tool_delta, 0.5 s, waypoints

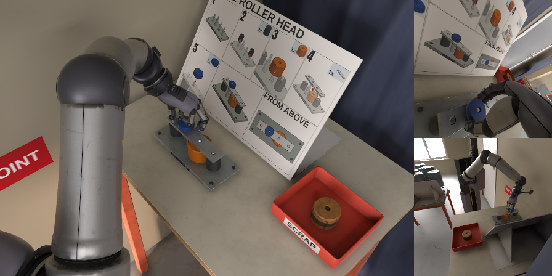R -45 663 638, 0 100 0, 96 0 -28, 44, tips 12 10 105, 20 67 106, 5 67 105, -9 35 49. Base. Camera 747, 0 75 67, 100 0 0

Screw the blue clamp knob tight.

R499498500500500363502t500500500i500502500m500502500r500499506 B500500500
